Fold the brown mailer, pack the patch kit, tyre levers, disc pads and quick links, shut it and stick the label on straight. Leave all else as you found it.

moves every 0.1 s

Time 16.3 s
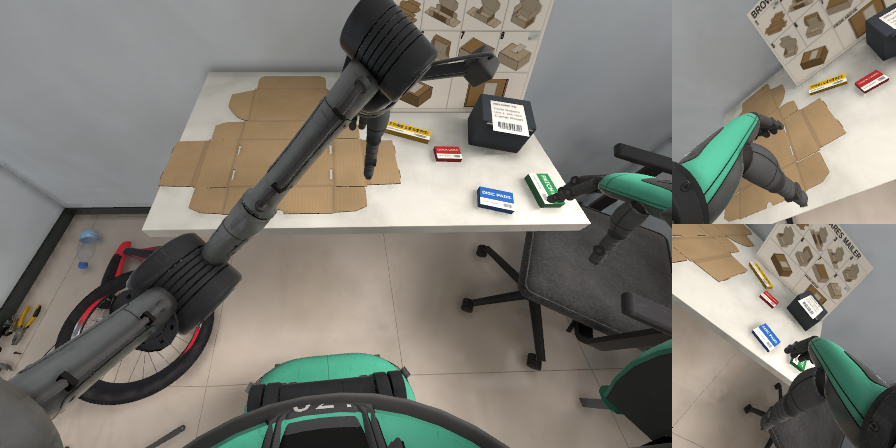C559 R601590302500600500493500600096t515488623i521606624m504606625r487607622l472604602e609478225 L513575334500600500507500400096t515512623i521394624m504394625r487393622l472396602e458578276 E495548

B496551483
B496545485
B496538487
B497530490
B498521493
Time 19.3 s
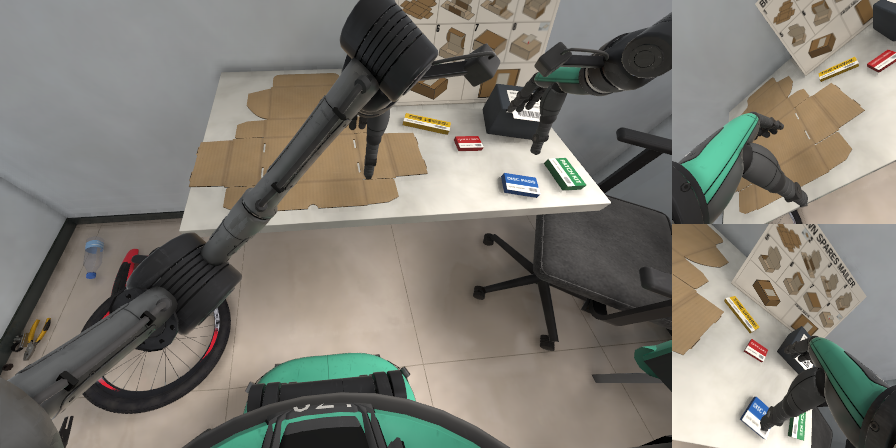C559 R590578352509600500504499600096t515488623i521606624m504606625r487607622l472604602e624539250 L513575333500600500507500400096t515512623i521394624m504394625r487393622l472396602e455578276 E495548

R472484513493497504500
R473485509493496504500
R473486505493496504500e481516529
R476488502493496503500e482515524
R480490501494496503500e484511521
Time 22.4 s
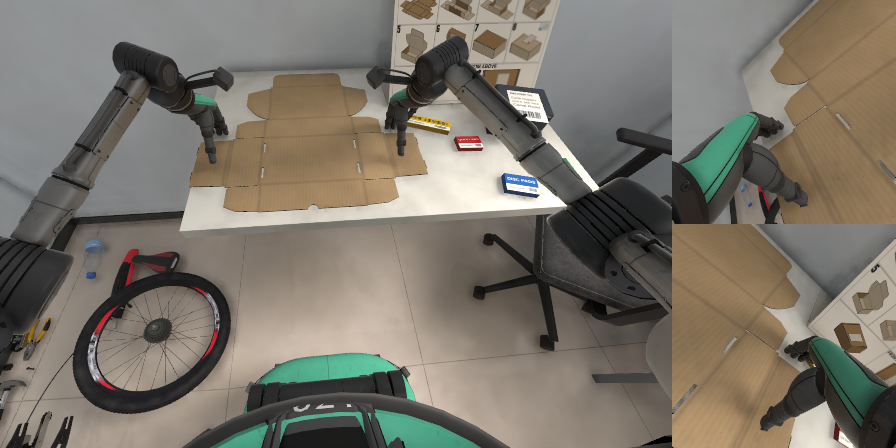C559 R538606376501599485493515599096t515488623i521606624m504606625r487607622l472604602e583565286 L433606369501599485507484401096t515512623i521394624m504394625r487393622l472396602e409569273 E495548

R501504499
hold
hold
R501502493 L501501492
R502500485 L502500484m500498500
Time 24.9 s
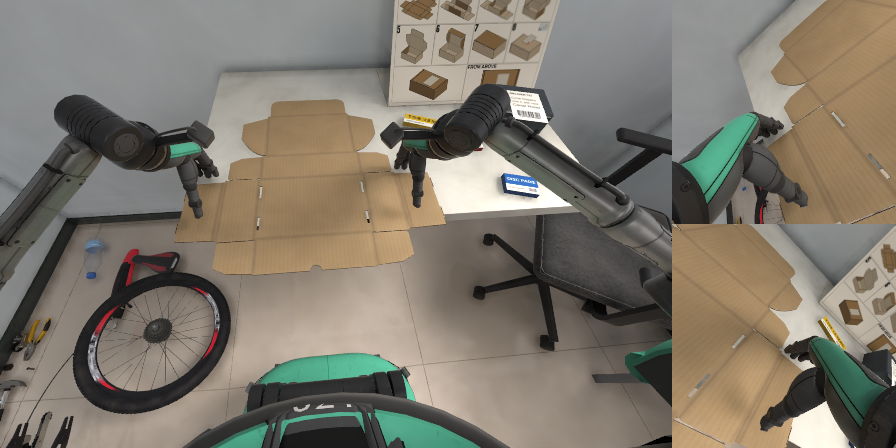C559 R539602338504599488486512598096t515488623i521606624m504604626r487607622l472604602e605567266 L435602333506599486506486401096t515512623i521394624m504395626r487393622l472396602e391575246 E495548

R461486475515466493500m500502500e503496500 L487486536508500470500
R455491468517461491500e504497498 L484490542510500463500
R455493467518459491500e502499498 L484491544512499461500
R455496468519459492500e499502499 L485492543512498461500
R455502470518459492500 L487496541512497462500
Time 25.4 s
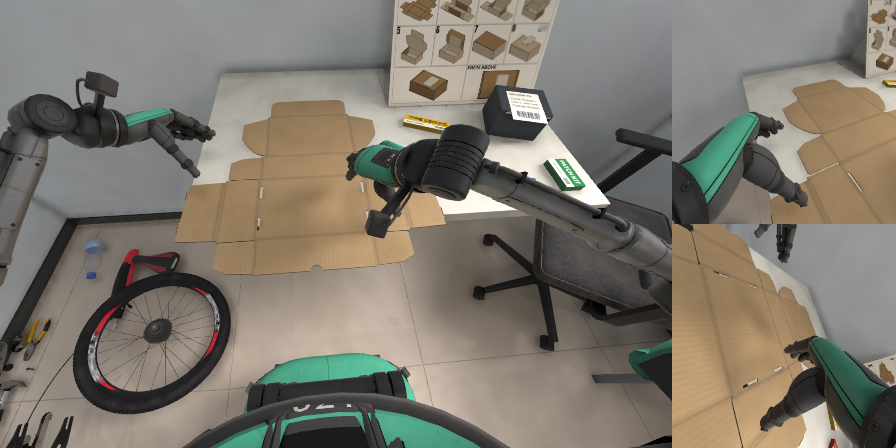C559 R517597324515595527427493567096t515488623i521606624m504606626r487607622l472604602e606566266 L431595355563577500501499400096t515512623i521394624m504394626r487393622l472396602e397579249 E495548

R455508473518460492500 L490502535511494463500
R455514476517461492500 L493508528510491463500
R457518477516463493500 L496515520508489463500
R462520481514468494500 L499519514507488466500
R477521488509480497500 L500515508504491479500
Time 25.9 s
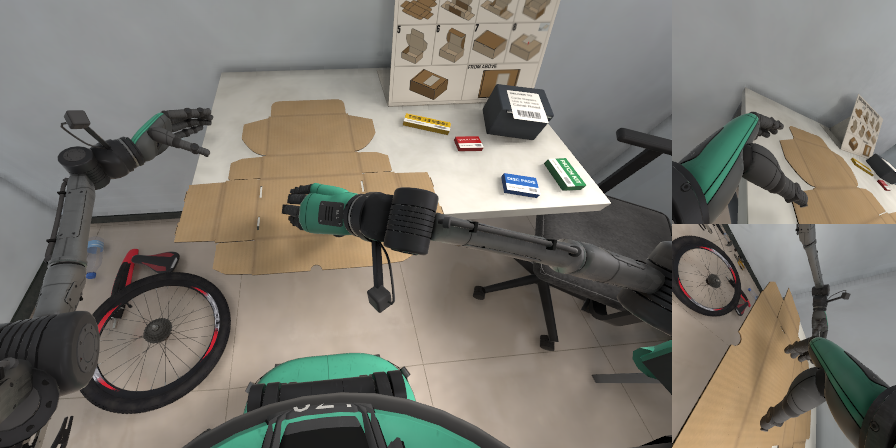C559 R493603313499581559400495504096t515488623i521606624m504606626r487607622l472604602e600571269 L429597369596521521519509402096t515512623i521394624m504394626r487393622l472396602e414587256 E495548

R491520494504491499500 L501506503501496492500
R498516497502498500500
R500512498503500501500
R501512498507500501500
R502514499511500501500 L500501500
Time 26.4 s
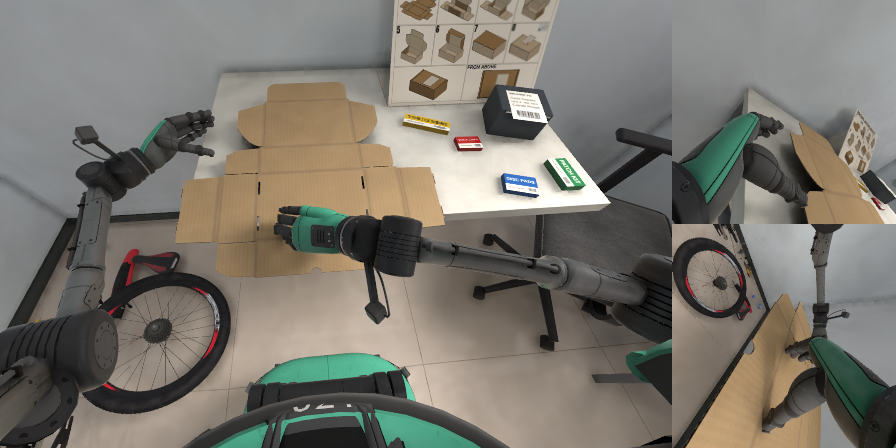C559 R491610312494575566400496496096t512487622i520606624m504606626r487607622l472604602e600574266 L429599370596514524523509403096t515512623i521394624m504394626r487393622l472396602e416588256 E495548

R501510500509500501500t504501501i502500500
R501505500
Rt504501501
hold
hold
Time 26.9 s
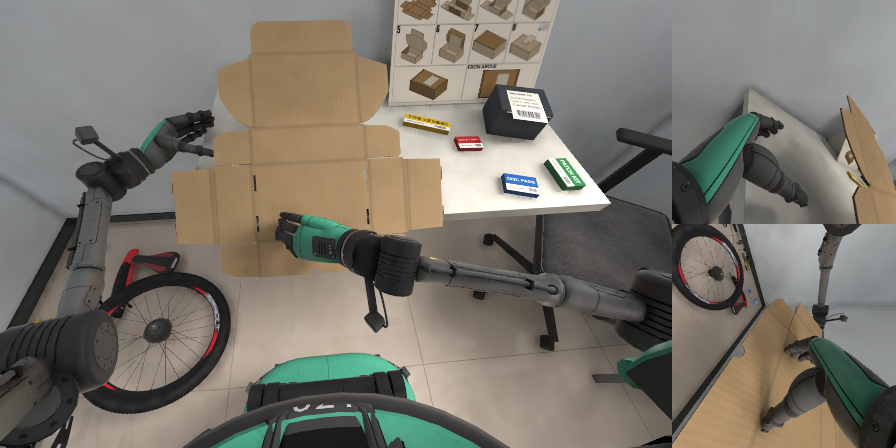C559 R491612311494569572400496495096t514487623i521606624m504606625r487607622l472604602e600576262 L429599370596514524523509403096t515512623i521394624m504394626r487393622l472396602e416588256 E495548

Rt504502501
hold
hold
Ri499500500 L517499503500503500500
Rt504502501 L535499505500507500500
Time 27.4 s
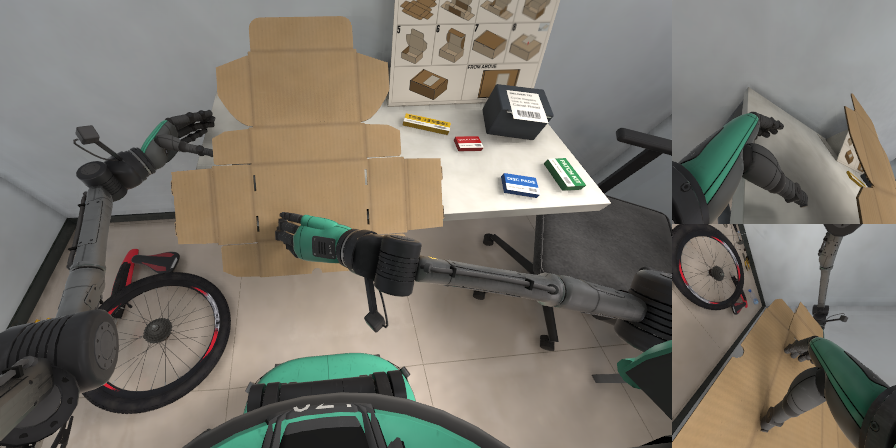C559 R491612311494569572400496495096t515487623i521606624m504606625r487607622l472604602e600576262 L432599370596514523522509403096t515512623i521394624m504394626r487393622l472396602e417589257 E495548

L544500506500509500500
L542500506500508500500
L540499505500508500500
R500500501498501500500 L538500504500508500500
R500494502492501499500t504502501 L537500504500507500500
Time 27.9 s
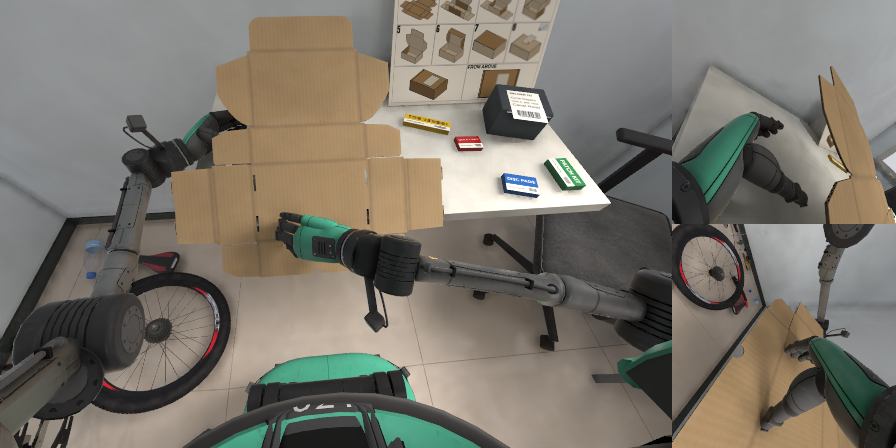C559 R491612311494570572400496495096t515488623i521606624m504606625r487607622l472604602e600576263 L454598372599514508507509401096t515512623i521394624m504394626r487393622l472396602e424587263 E495548

R501487504486500499500i501500500 L533500505500506500500
R501480507 L521499503
R503478511 L508499501
R507482519502501501500t498499500
R510488529505500501500t497499499e507485506
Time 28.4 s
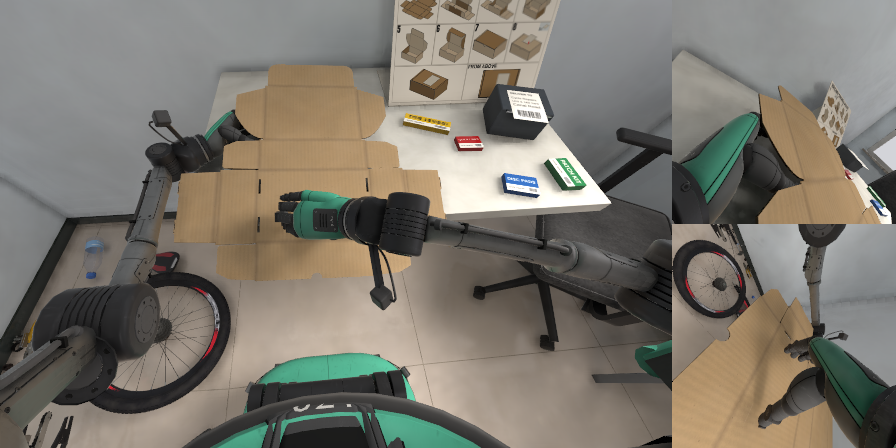C559 R492603316494577564400496496096t518489624i521606624m504606625r487607622l472604602e601570269 L463598373599514502501509400096t515512623i521394624m504394626r487393622l472396602e428586265 E495548

R512492535507500500500
R512493534507500501500t498500500
R509500524505500501500
R504508513504500500500
R501513505504500500500
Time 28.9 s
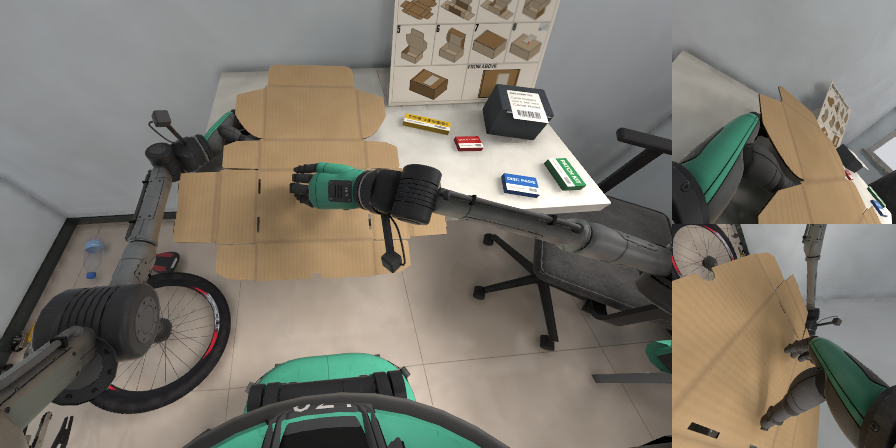C559 R497602330494570571400496496096t515488623i522606624m504606625r487607622l472604602e603566270 L463598373599514503501509400096t515512623i521394624m504394626r487393622l472396602e428587265 E495548

R500512502504500501500
R500511501504500500500
R500513502504500500500t502500500 Lt502501500
R500515503503500500500 Lt504501500
R501517504503501500500t504501501i502500500
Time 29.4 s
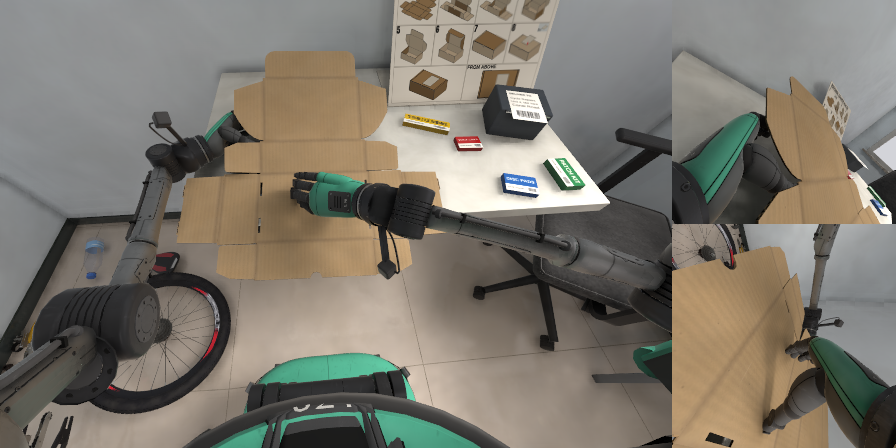C559 R497606331493564576400495495096t511486622i519606624m504606625r487607622l472604602e602569268 L463599373599514503501509400096t511511623i521394624m504394626r487393622l472396602e428586266 E495548

R502519505503501500500t506502501 Lt507502500
R502519505502500499500t508503502 Lt508502500
R502516505501500499500t510503502 Lt510502500
Rt510503502 Lt511503500
Rt512503502i505498501 Lt511504499
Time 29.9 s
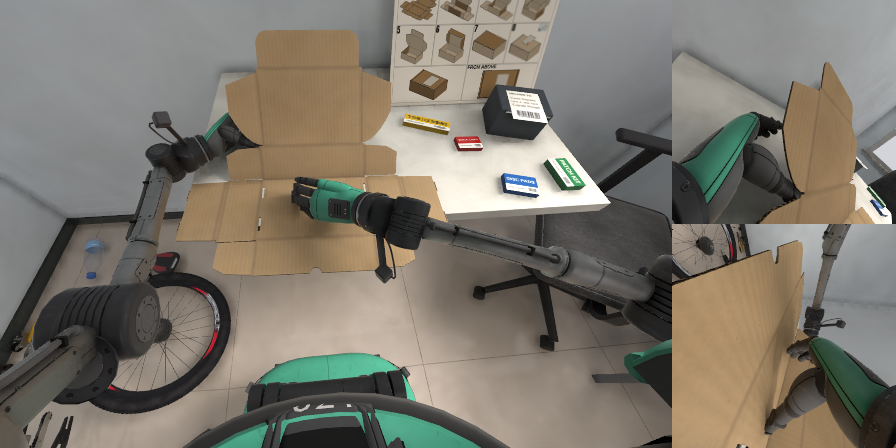C559 R497609332492560579400494494096t509486622i517607623m504606625r487607622l472604602e602572265 L463598373599514503501510401096t512510623i521394624m504394626r487393622l472396602e428586266 E495548

Rt513504502i506498501 Lt511504499
Rt515504502
Rt515504502i507496501 Lt509504499
Rt516505502i507495502
Rt517505503i507493503 L501500499498501500500
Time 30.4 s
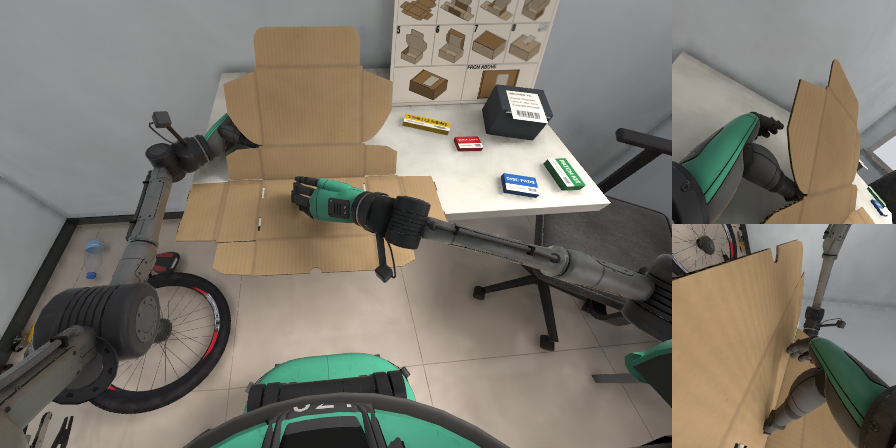C559 R497609332492560580400495494096t511486622i518607623m504606625r487607622l472604602e602572265 L463598373599514503501510401096t515511623i521394624m504394626r487393622l472396602e428586266 E495548

R502510502i507491504 L505496493498504500500t508504499
R502509501499501499500t517507502i507490503 L508493486499506500500e492504491
R502509500501501499500t518507503i507489503 L509492481499507500500t507505498
R502509499502501500500i507489503 L508494479499506500500
R502509499503501500500t517508503i507488503 L506496478499505500500t505506498
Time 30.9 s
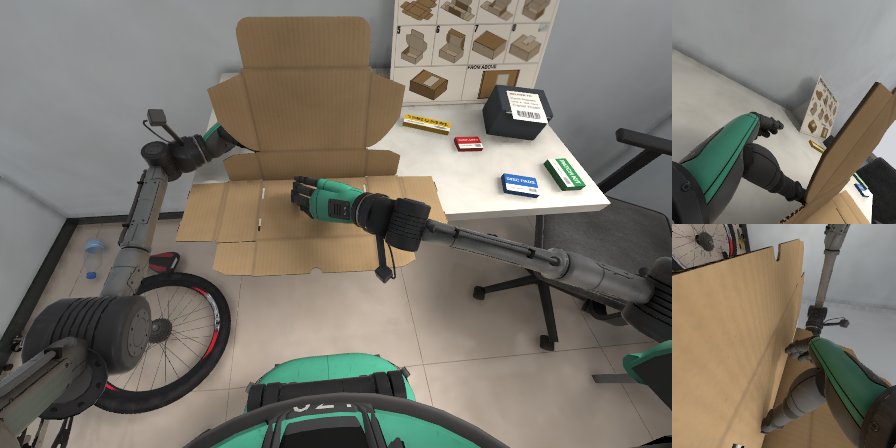C559 R497608332492557582400495494096t514486622i521606624m504606625r487607622l472604602e602573264 L466595365599514494492510401096t519511623i521394624m504394626r487393622l472396602e425589262 E495548

R502508498504501500500i506488503 L503498477t505506498
R503508498505501500500t516509503i505487504 L502501476t504506498
R503508498505501500500i505487503 L502505477499501500500t501507498
Ri504487503 L502509478
R501508500 L501510483t497507497
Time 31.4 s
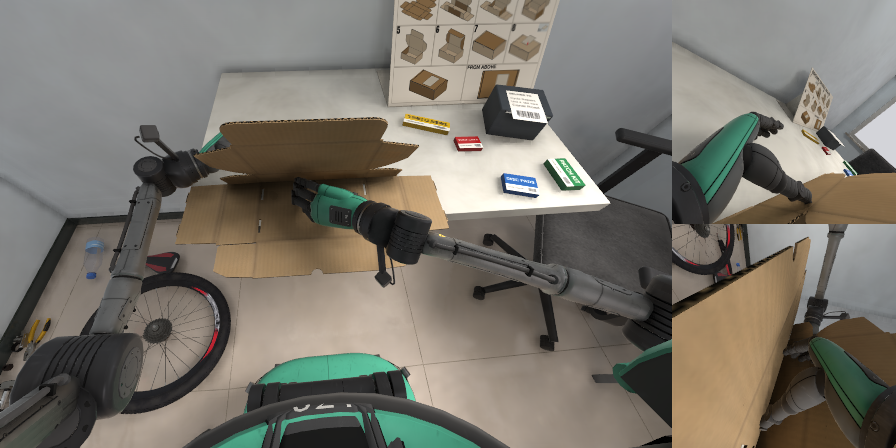C559 R497608332491549587400495493096t517488623i523601626m504606625r487607622l472604602e602576260 L467596353599514491490509401096t521512623i521394624m504394626r487393622l472396602e423594251 E495548

Ri503490502 L500502502t496507497
Rt513507502 L499493523500500500500t496508497
Rt512507502 L498494536500498500500t495507497
Ri502491502 L496500538500496500500
Rt511507502 L488507532500491502500t497502499
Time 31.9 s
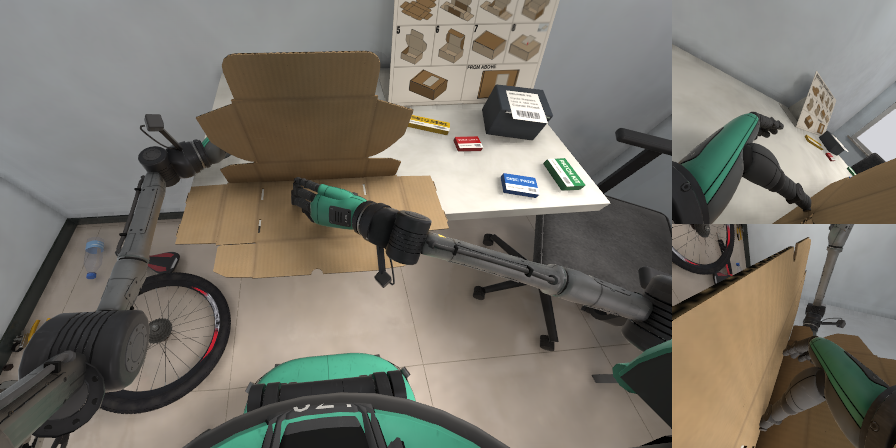C559 R497608332491549587400495493096t517488623i522600626m504606625r488607622l472604602e602576260 L466595364599513493492508401096t518517621i521394624m504394626r487393622l472396602e425590260 E495548

R501508501497502499500 L479509523500486505500t497500500
R501507502491502499500i502491502 L468509510500480508500t496498501
R501506503485501498500 L460506501500476510500t497498501
R501505503481501498500t511506502 L457506496500475511500t499497501
R501505504480501498500t511506501 L460504494500477511500t501497501
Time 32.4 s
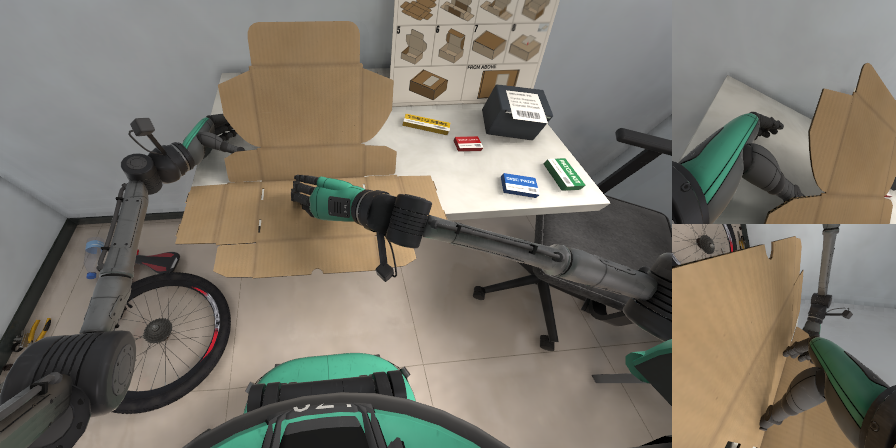C559 R497608332492562578400495494096t516488623i521598626m504606625r488607622l472604602e602571267 L449600370592527527525510404096t513514622i521394624m504394626r487393622l472396602e420593250 E495548

R501505504480501498500i503493501 L473503487501485508500e485506469
R501505504480501497500t510506501i503494501 L486501481501495504500
R501506503479501497500 L498501478500504501500t501500500
R501506503479501497500t509505501 L506501477500510500500
R501506503479501498500t508505501 L513501479500513499500
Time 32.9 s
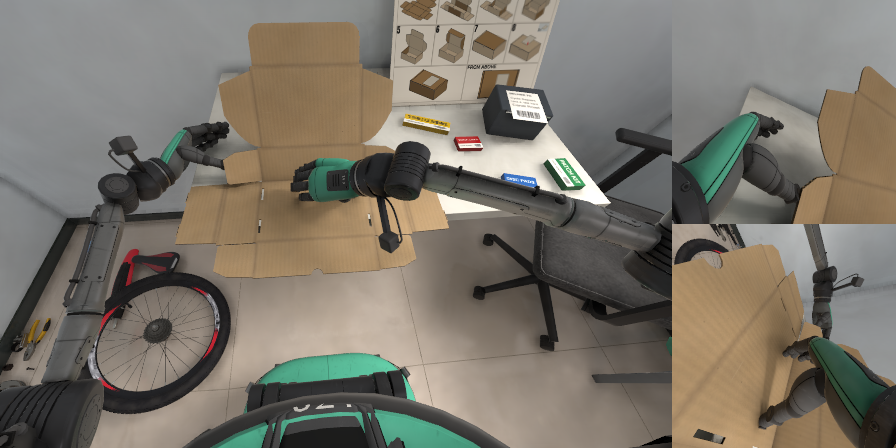C559 R497607334494584553400496496096t518489623i521598626m504606625r488607622l472604602e600562277 L442601360588534533531513406096t515511623i521394624m504394626r487393622l472396602e415595238 E495548

R501507503480501498500t508504501i502494501 L518499481501514498500
R501507503480501497500 L521498485501514496500t501503499
R502507504479500497500i501493502 L524497489501514495500
R501507504478500497500t508503501i501492502e484496514 L526497494500513494500
R501508503479501497500i501493502 L528497497500513494500t502502499
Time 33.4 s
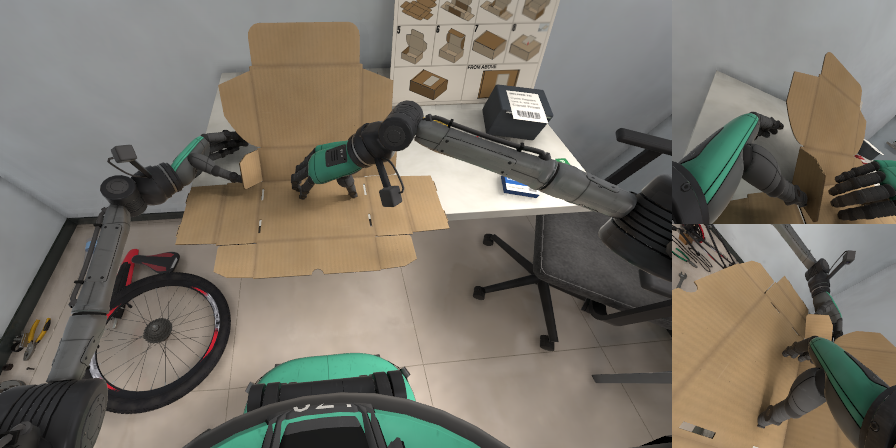C559 R497608335497598521400497497096t520489623i522598626m504606625r488607622l472604602e593559284 L454599352596527511508513401096t514512623i521394624m504394626r487393622l472396602e416596239 E495548

R501508503479501497500t506502501i501494501 L528500500500510495500
R501507502480500497500t505502501 L527502503501506496500
R501507501487500498500t504502501i500496501 L526504508500503497500t501500500
Rt501501500i499498500 L521505509t501499500
Ri499500500 L495501501500497501500t501497501
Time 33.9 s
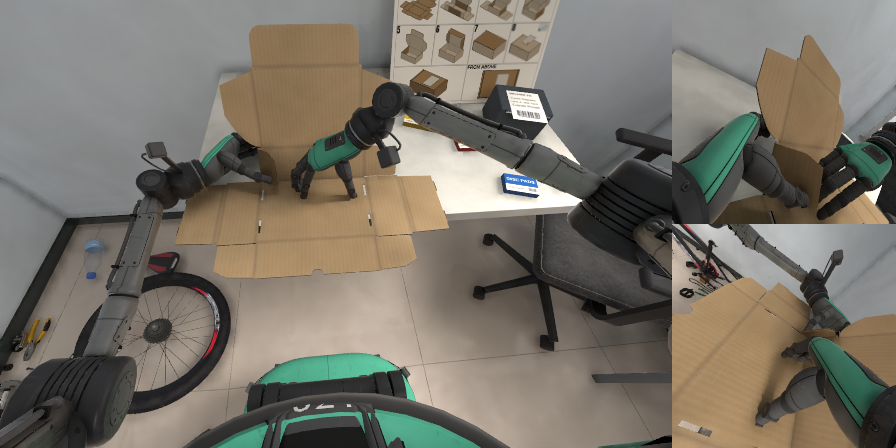C559 R497608336497600496400497498096t523490624i522595627m504607625r488607622l472604602e586559289 L467600353598521501498513401096t516513622i521394624m504394626r487393622l472396602e422596245 E495548

Rt498500500i499501500 L467497491500494504500t500496501
Rt498499500i499501500 L451498493499489507500t500495501
R500507498t496499500i499502499 L450500498499487508500t499498501
Rt495499499i499503498m501499501 L453490496501498508500t499502500
Rt495499499i499507498 L459479490503511506500t499504500
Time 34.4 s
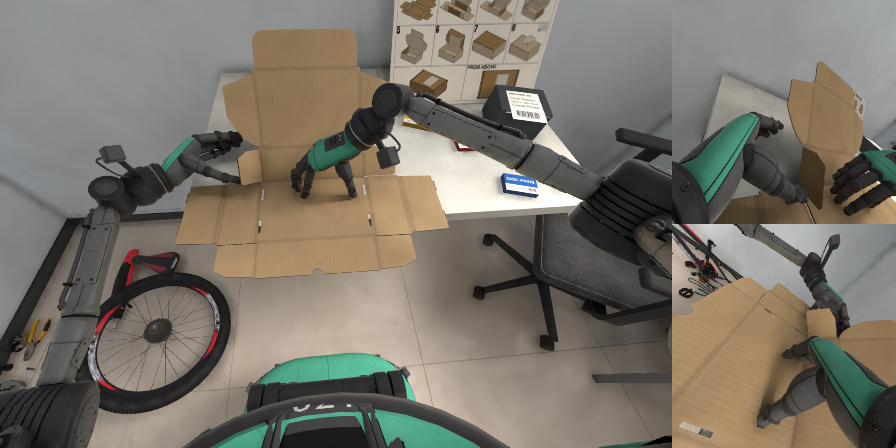C559 R496608336497600496400497498096t520489624i521595627m503607625r488607622l472604602e586559289 L446598351594532513509514401096t516510623i521394624m504394626r487393622l472396602e412594238 E495548

Rt494499499i499509497 L474482492502511503500
Rt494499499i500510496 L490493497
Ri500510497m501499501 L499499500500501500500
Rt496500500i501507497 L500500501
hold
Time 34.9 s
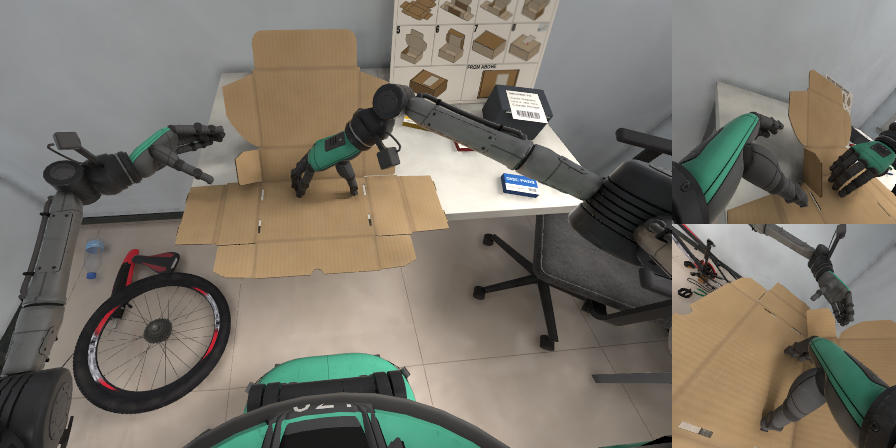C559 R496608336497600496400497498096t515487622i521605625m504607625r488607622l472604602e586559288 L439594348594534505499516401096t515512623i521394624m504394626r487393622l472396602e408591241 E495548

hold
Ri500503499
Rt499501500i500503499 L500501501
hold
Rm501499502
Rt499501500
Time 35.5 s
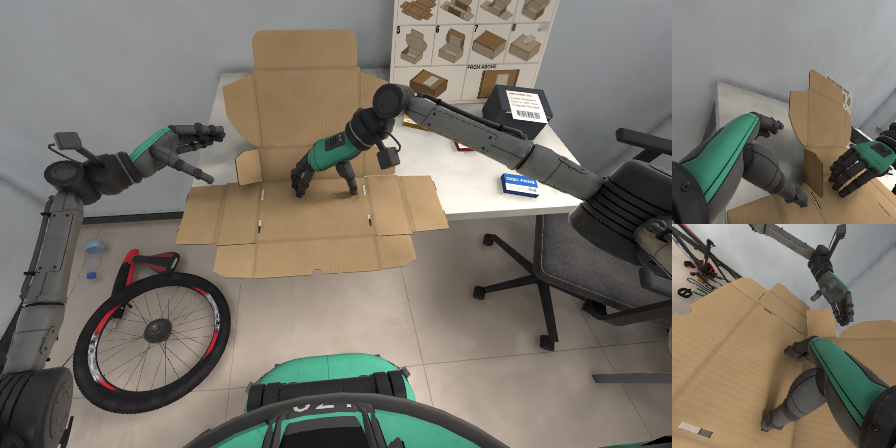C559 R496608336497600496400497499096t514488622i521604625m504607625r488607622l472604602e586559288 L439594349594534504499516401096t515512623i521394624m504394626r487393622l472396602e408591241 E495548

Rt500502500
hold
R500508498t500503501 L500501501
R500509498t500503501 L500502501
Rt500504501e495495500 Le501493500
Rt501505501e493491498 Le503487500
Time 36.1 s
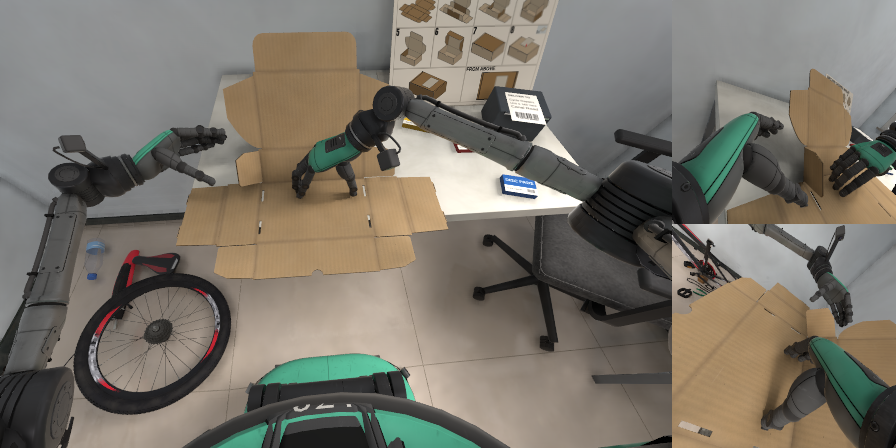C558 R497609336497600496400497498096t515490623i521604625m505607626r488607622l472604602e586560289 L439596349594534505499516401096t515512623i521394624m504394626r487393622l472396602e408592242 E495548

Rt501504501m500498501e491488496 L499501501e505483501
R500510497t500502500e490488496 Le507482502
Rm500498500e489487495 Le507480502
Rt501502500e489487494 Le507478503
Re488487494 L500501500e507478503
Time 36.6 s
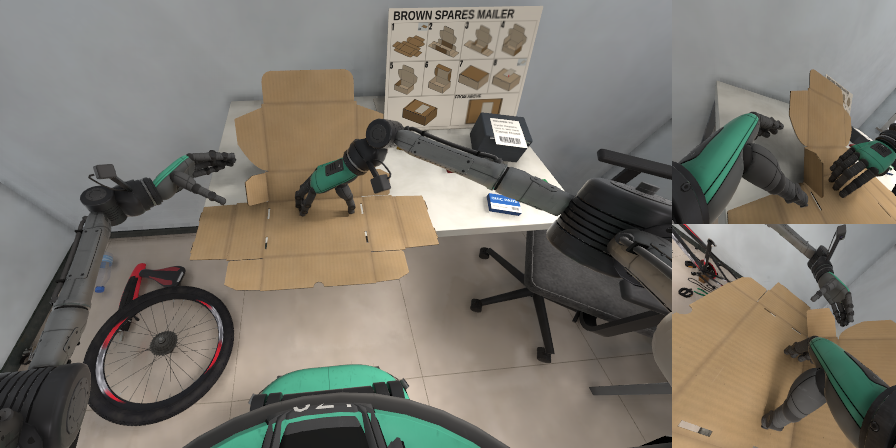C555 R496621341497600496400497498096t515490623i521604625m504607625r488607622l472604602e582564291 L439608354594534504499517401096t515512623i521394624m504394626r487393622l472396602e411594247 E495548

R500509497m500498501e489488495 Le506479504
R501508497e490489495 Le505481504
Rm500498501e491492496 L500500501e504484504
R500507498 Le503488503
Rt502502501
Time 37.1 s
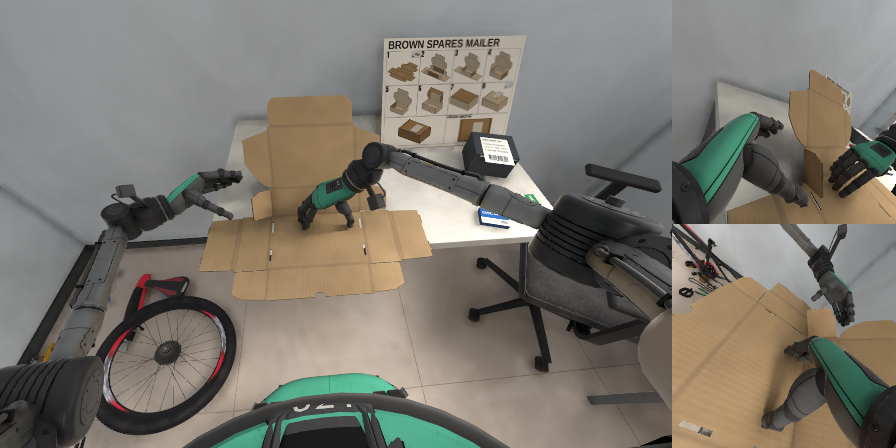C554 R496630345497600496400497498096t515490622i521604625m504607625r488607622l472604602e578567292 L438616358594534505499516401096t515512623i521394624m504394626r487393622l472396602e413593252 E495548

hold
Rm500497502
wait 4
Rt502502500
hold
hold
Rt502503501
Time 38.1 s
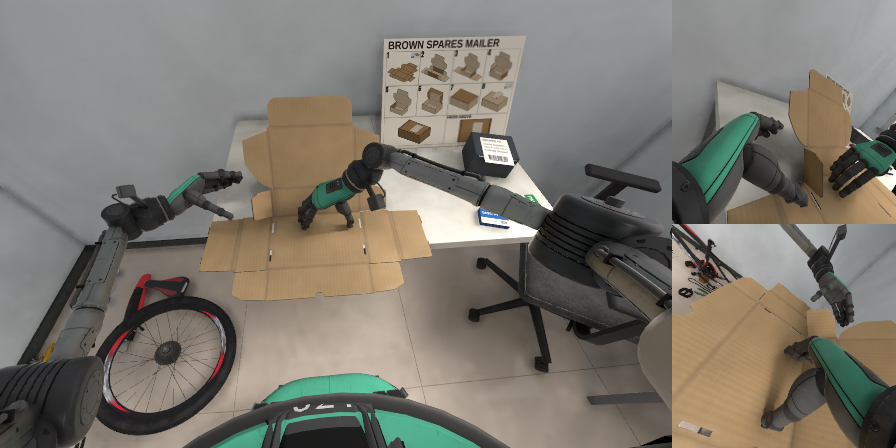C554 R496630345497600496400497498096t515490622i521604625m504607625r488607622l472604602e578567292 L438616357594534505499516401096t515512623i521394624m504394626r487393622l472396602e413593252 E495548

L500500498501501501500t500493502i500502501m500502500r500502500l500501501
L505501478512504510500t500488501i500508501m500508499r500508500l500505503
L512502455525508520500t500485501i500511501m500511500r500512500l500508504
L516503441532510525500t499489500i500512500m500512500r500512500l500508504
Rm499498501 L517502438534511526500t499489500i500512500m500512500r500512500l501508504
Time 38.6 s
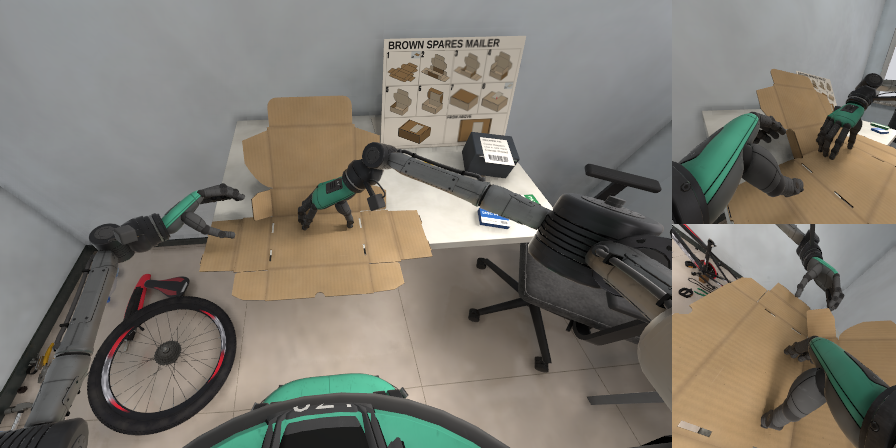C554 R496630345497600496400497498096t516491623i521604625m504606625r488607622l472604602e578567292 L443618339581557512479547414073t515496625i521408625m504407625r488407622l472404607e413598236 E495548

Rt502502501 L519504438533510526500t500488500i500512500m500512500r500512500l501508503
L521505439531509526500t500489500i500512500m500512500r500512500l500509502
L526508441526505526500t500497500i500505500m500506500r500505500l500512501
Rt502501500 L532511444521499525500t500498500i500505500m500505500r500505500l500505500
L538514448517493524500i500502500m500501500l500504500
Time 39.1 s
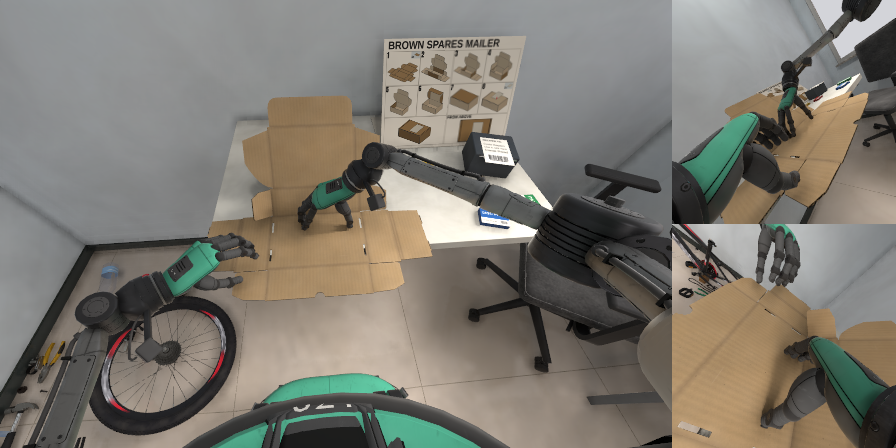C554 R496630344497600496400497498096t516490623i521604625m504606625r488607622l472604602e578567292 L454622309550577540446563444049t515485625i521422625m504421625r488421622l473418609e422597200 E495548

L542515453514489523500t501486498i500508499m500504499r500503500e531469429
L542517462511488521500t500498500i500501500m500502500l500502500e515465444
R501508498 L540518472509490516500e508472463
Rt502501501m500498501 L533519491505494509500e504492489
L525518510e505510510
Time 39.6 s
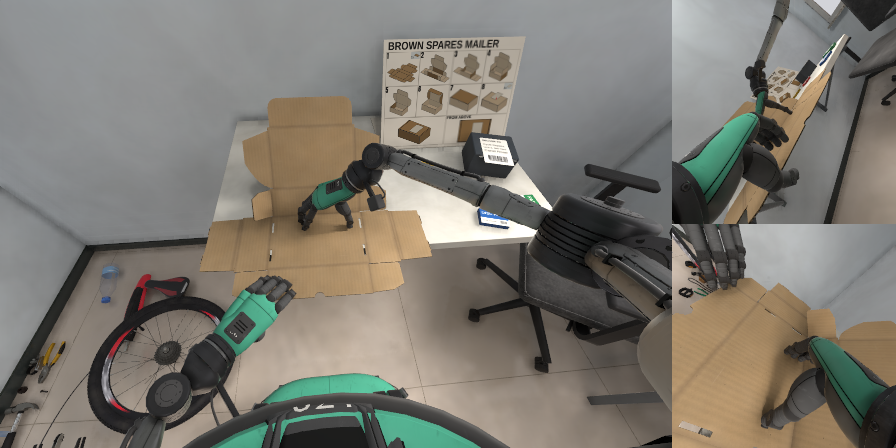C554 R496630345497600496400497498096t515491623i521604625m503606625r488607622l472604602e578567292 L473632296519579559438556444044t515482625i521424625m504423625r488422622l473420609e431585176 E495548

Rt502501500 L513510523e502518521
Rm501498501 L504499527498500500500e499518523
L500487520494501500500e505513517
L499478511490500499500e514509510
L499474509487499499500e518509512
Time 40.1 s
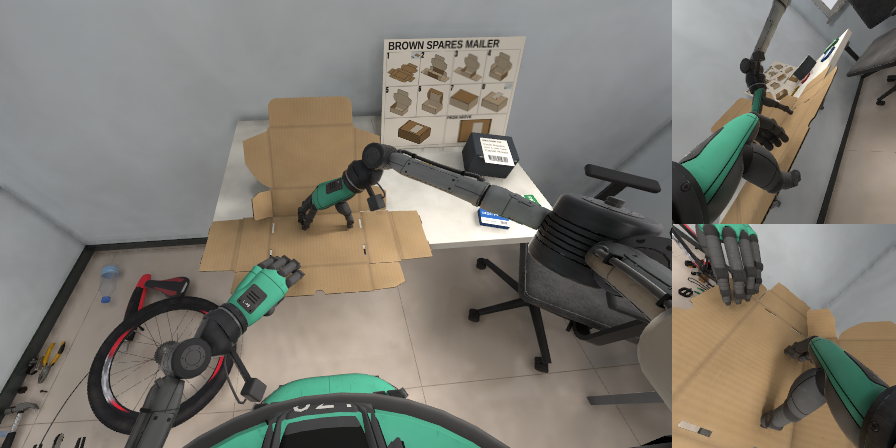C554 R496630345497600496400497498096t516490623i521604625m504606625r488607622l472604602e578567292 L475628304519584550439550439047t516485625i521423625m504423625r488422622l473420609e435592185 E495548

L498475512485498500500e516513520
L497477517484496500500e514516528
L497480521484493500500t497495499e511518536
L497484525483490500500t496493499e505519544
L497488528481488499500t496491499e498518552
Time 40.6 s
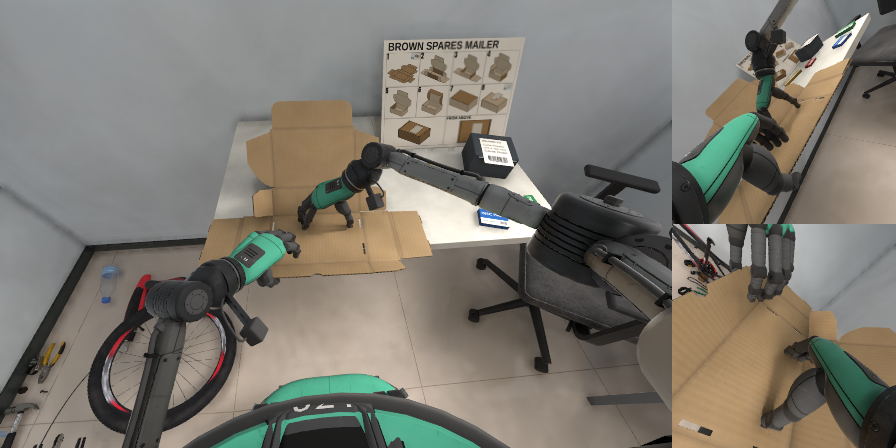C554 R496630345498600496400498498096t516491623i521604625m503607625r488607622l472604602e578567293 L474619313515595526447530420050t516488624i521423625m504423625r488422622l473420609e441600200 E495548

Rm502498501 L496492529481487499500t496490499e492514556
L496495529483487500500e488509555
L496499528485487501500t498491499e489505551
Rm503497501 L495502528487487501500t498490499e492501546
L495506528488489501500e492498541
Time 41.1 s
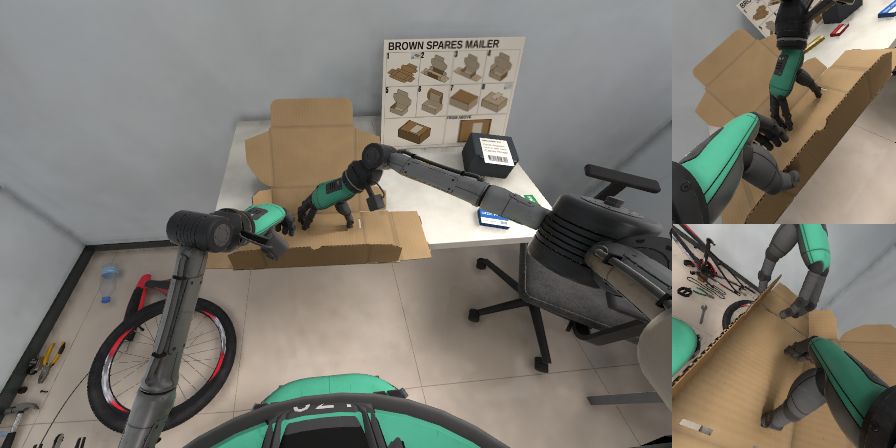C554 R496630345497600496400497498096t516491623i521604625m503607625r488607622l472604602e578567292 L472618325511599501469505405046t515485624i521423625m504423625r488422622l473420609e437605226 E495548

Rt501501500 L496510527490491501500t498490500e490496537
L496514524493493501500e488495529
L497514519496496500500e484495520
Rm503496501 L499502499502502499500t499493499e476496499
L502488476509508499500e474499474
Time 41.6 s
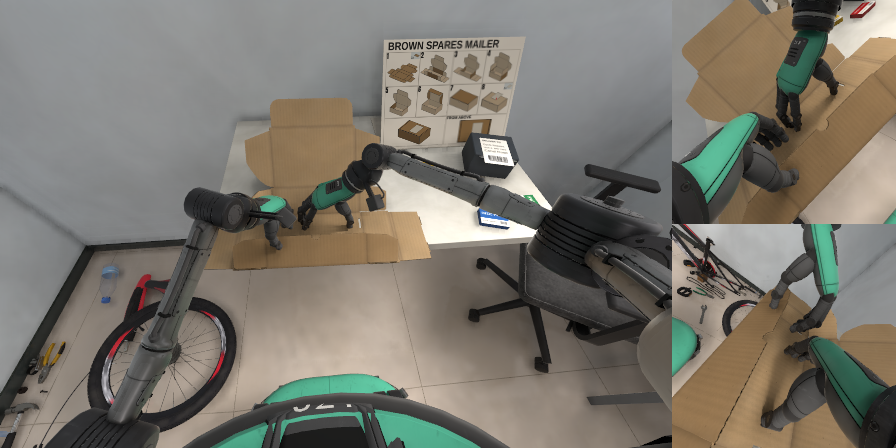C554 R496630345498600496400497499096t516491622i521604625m504607625r488607622l472604602e578567292 L471621331511599496474499403043t515481625i521423625m504423625r488422622l473420609e430602238 E495548

L505487460517516499500
Rt500501501m503496502 L508492454522521500500
L508497460521519500500t500499500
L506500471516515499500t500501500
Rt500501500 L503502484509509499500t501505500
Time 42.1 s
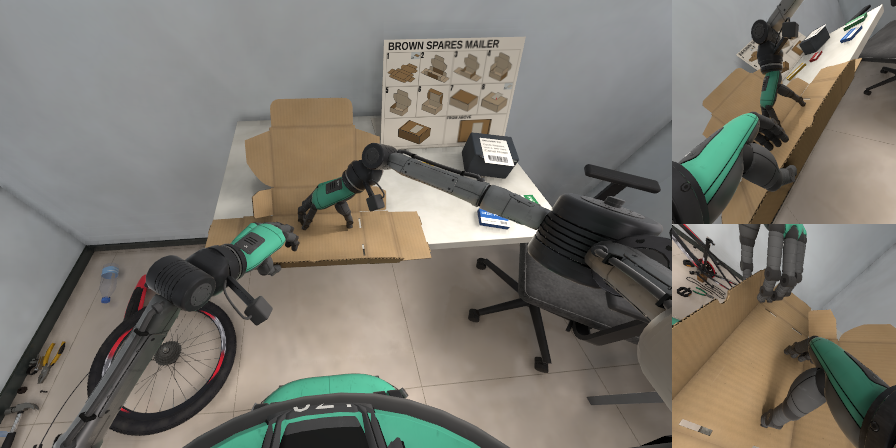C554 R496630345497600496400497499096t516491623i521604625m504607625r488607622l472604602e578567292 L474618313514596524448528419039t514477624i521423625m504423625r488422622l473420609e415598213 E495548

Rt500502500m503496501 Lt501506500
Rt500501500
Rt499501500m503495501
hold
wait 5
Rm503495502 L484506500501500503500
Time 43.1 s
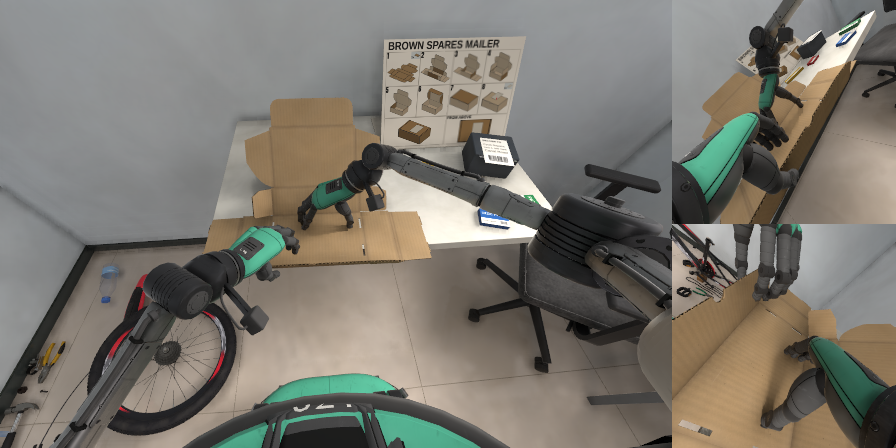C554 R496630345497600496400497499096t516491623i521604625m504607625r488607622l472604602e578567292 L474618313515596525447529420045t514483624i521423625m504423625r488422622l473420609e413597210 E495548

L468513499502499505500
L460516499503499506500
Rt499501500 L462514501503500506500
L471508509500503505500
L482501517498508504500e478491525
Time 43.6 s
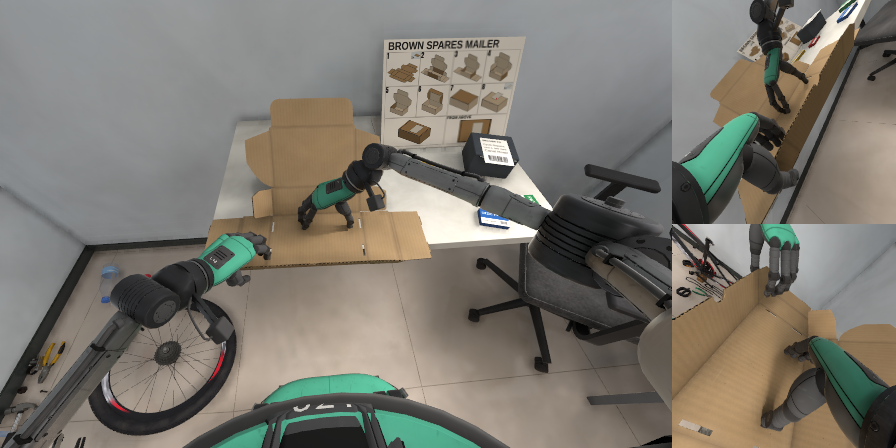C554 R496630345497600496400497499096t516491623i521604625m504607625r488607622l472604602e578567292 L456624314506596529444527422045t515483624i521423625m504423625r488422622l473420609e401589207 E495548

Rt499502500m502494501 L495496523494515504500e477492544
L504495525491521503500e480491558
L511494525490525503500e490493562
L518495522490527502500t500499501e503498559
L524496516492527501500
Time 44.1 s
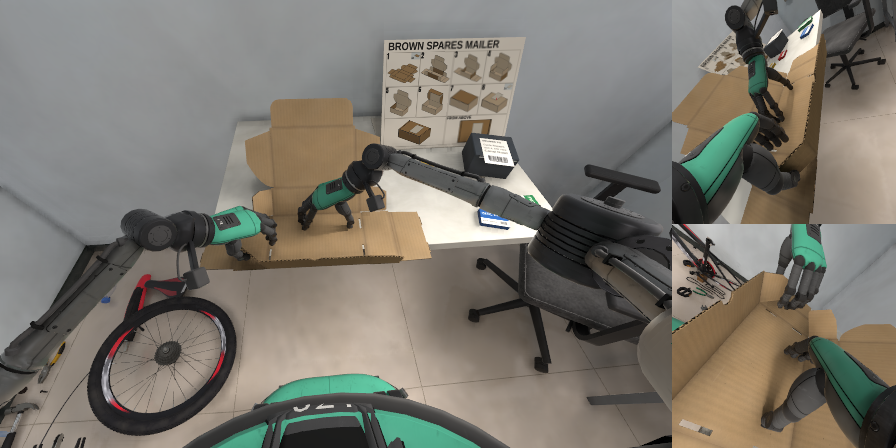C554 R496630345497600496400497499096t516491622i521604625m504607625r488607622l472604602e578567292 L459623325508599512417513445047t515485624i521423625m504423625r488422622l473420609e395586235 E495548

Rm502494502 L527497510494525500500
L528498503497523499500t500496500
L528499498498521499500
L527502493499519500500t500496499
L521503491500515500500t500496499
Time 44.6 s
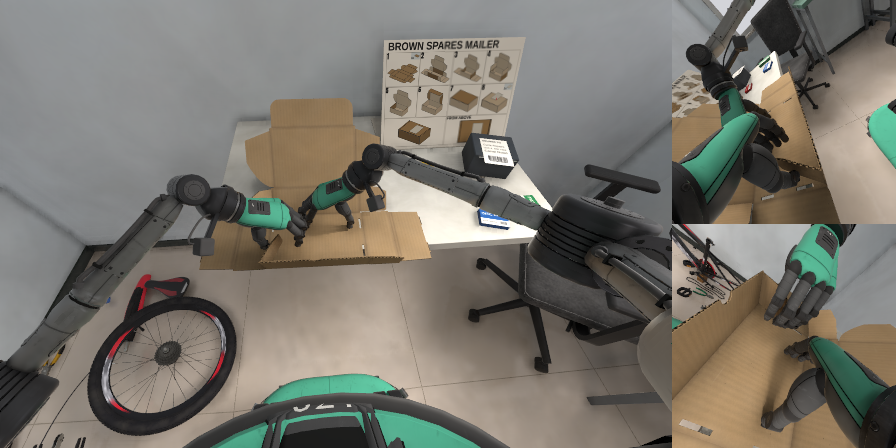C554 R496630345497600496400497499096t516491622i521604625m504607625r488607622l472604602e578567292 L473622325510599502402510483046t515484625i521423625m504423625r488422622l473420609e403587252 E495548

Rt498501501 L496501499500497500500
L469497508500477499500
L455498504503468498500
L455499493506471496500t501500500e473494446
L459495483505495492500t500501500e478491457
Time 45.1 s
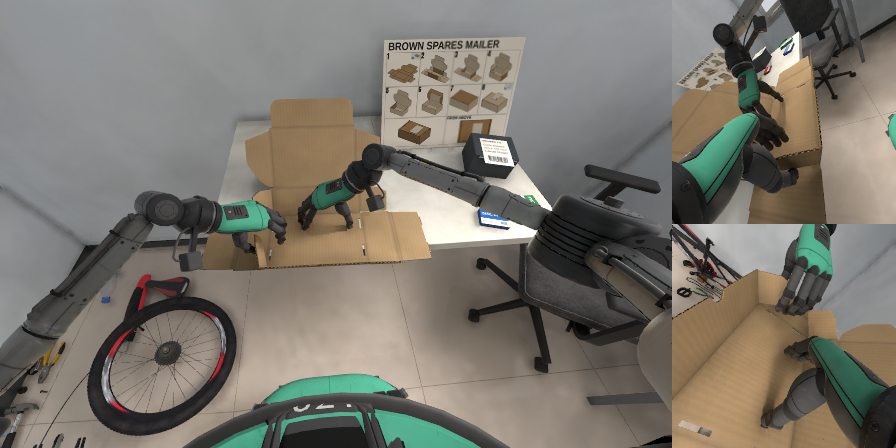C554 R496630345497600496400497499096t515491623i521604625m504606625r488607622l472604602e578567292 L460621325511599510413514453043t515481624i521423625m504423625r488422622l473420609e395585237 E495548

Rt499502500m501494501 L462489480503520487500t500502500e484489480
L460488483502532484500e491491498
L455491486502532482500
L450500491503522481500
L446511497502511482500
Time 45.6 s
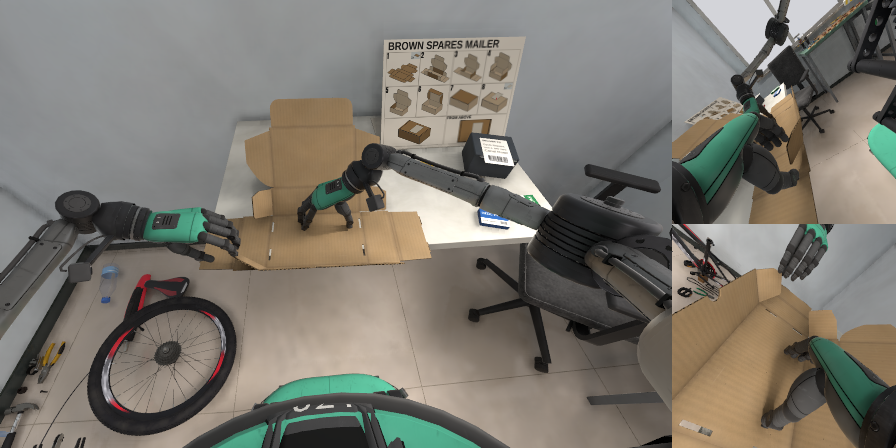C554 R496630345497600496400497498096t515491623i521604625m504606625r488607622l472604602e578567292 L438617316541591504409541492045t515483624i521423625m504423625r488422622l473420609e390582234 E495548

L450522500501504484500
Rm502494502 L459529503500502486500
L481532504500501488500
L502530504501501490500
L519518503
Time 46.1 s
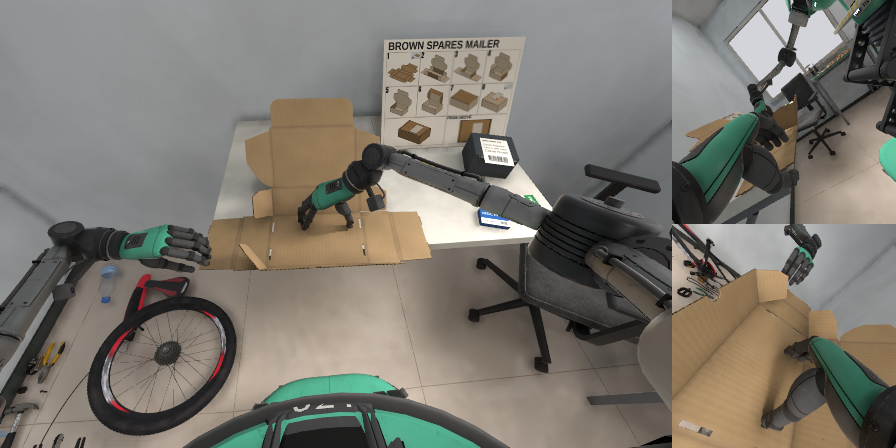C554 R496630345497600496400497498096t515491623i521604625m504606625r488607622l472604602e578567292 L424630317563578503422563496045t515483624i521423625m504423625r488422622l473420609e397585243 E495548

Rt500502500 L527502503500500499500
L523482502499500503500
L513465501499500506500e487493485
Rm501494502 L511457502500500508500e485491487
L517457502500500509500e490493491
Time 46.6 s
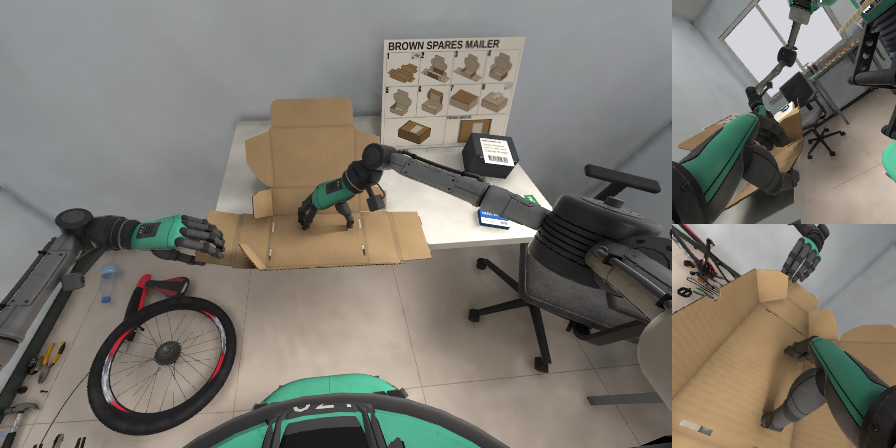C554 R496630345497600496400497498096t515491622i521604625m504606625r488607622l472604602e578567292 L433620318558582503418558496047t515484624i521423625m504423625r488422622l473420609e395585239 E495548

L524460502499500509500t500498501
L528462503499500509500
L533467503499500509500t500497500
Rm501494501 L537471502500500509500
L541478502500500509500
